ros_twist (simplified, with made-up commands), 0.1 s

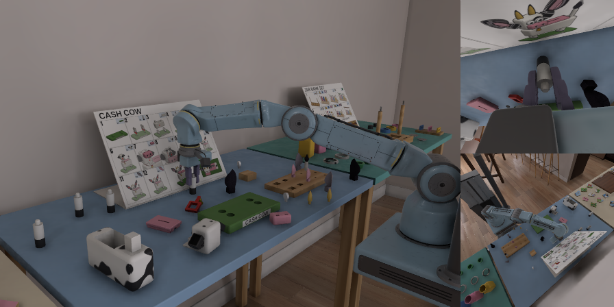R 674 360 46, 0 0 -100, -1 -100 0, 20. Base. Camera -183 1147 461, 64 -72 -27, -75 -66 2

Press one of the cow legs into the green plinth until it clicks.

twist: {linear: {x: -0.042, y: -0.009, z: 0.060}, angular: {x: 0.00, y: 0.00, z: 0.00}}
gripper: {position: 0.010}
cmd_vel: {linear: {x: 0.000, y: 0.000}, angular: {z: 0.00}}
